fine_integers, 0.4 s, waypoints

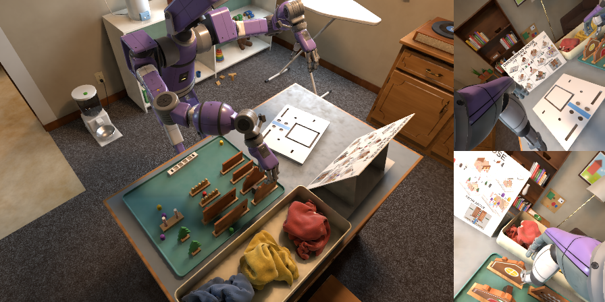R 722 -71 974, -1 0 -100, 100 7 -1, 31, tips 15 26 124, 21 71 125, 4 73 125, -12 72 122. L 439 382 1111, 0 0 -100, -100 0 0, 96, tips 15 12 123, 21 -106 124, 4 -106 125, -13 -107 122. Base. Camera 1129 -558 1816, -52 39 -76, 61 79 -1
72163,-7107,97437,-21455,-22906,93,3106,1542,2568,12363,2082,7074,12531,413,7274,12458,-1234,7215,12171,43910,38156,111110,-22204,22212,14,9600,1504,1198,12309,2110,-10566,12424,400,-10619,12530,-1255,-10691,12154,0,0,0

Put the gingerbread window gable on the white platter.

73117,-7040,96837,-21496,-22941,-1,3329,1476,2259,12399,2081,7103,12499,414,7133,12558,-1238,7243,12173,43904,38166,111106,-22208,22218,6,9600,1504,1198,12309,2110,-10565,12424,400,-10619,12530,-1255,-10691,12154,-13,-18,0
